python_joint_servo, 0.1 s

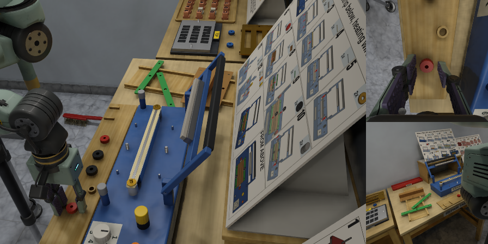R joints 116 98 -86 114 99 -91 -90, 463 -377 33, 0 0 -100, 100 -1 0, 38. Torso joints 600. Base. Camera 793 -822 660, -13 76 -64, 99 14 -4
arm.servo_j([2.017, 1.706, -1.497, 1.994, 1.726, -1.582, -1.579])
arm.gripper.move(0.038)
torso.move(0.600)
base.move(0.000, 0.000, 0.000)

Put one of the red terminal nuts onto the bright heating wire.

arm.servo_j([2.018, 1.701, -1.502, 1.995, 1.720, -1.578, -1.578])
